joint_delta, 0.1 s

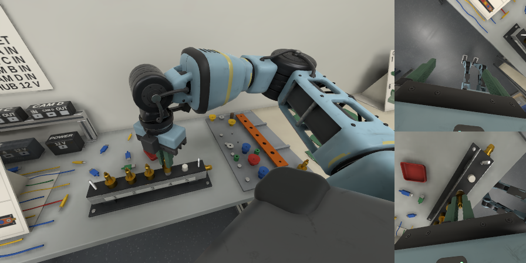R joints 130 41 -91 115 -80 92 -38, 446 -159 114, 0 0 -100, -92 -38 0, 11. L joints 148 58 -81 112 119 -114 61, 399 290 291, 0 0 -100, 0 -100 0, 110. Torso joints 379. Base. Head -40 40. Camera 190 -55 441, 59 -49 -64, -64 -77 0

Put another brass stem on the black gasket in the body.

R494500497502492496501495 B500500500
